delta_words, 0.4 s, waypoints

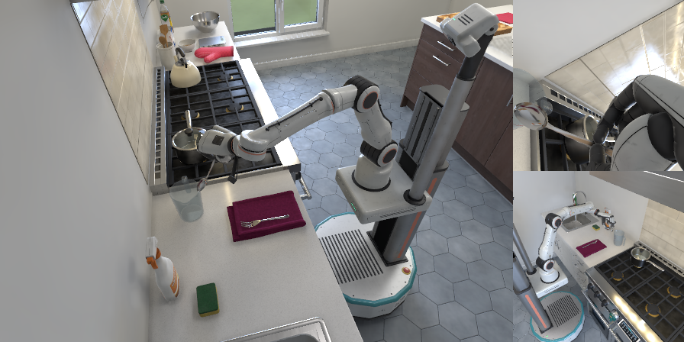R -207 785 908, -13 85 52, -88 -33 33, 0, tips 23 52 156, 28 72 154, 9 64 89, -15 61 80, -32 59 73. Camera 1962, -4 69 72, 100 6 0

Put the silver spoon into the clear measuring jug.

R left 82 up 19 away 13 tipaway 16 ccw 18 tipright 6t502510494i500496499m500500500r500500500l501500500
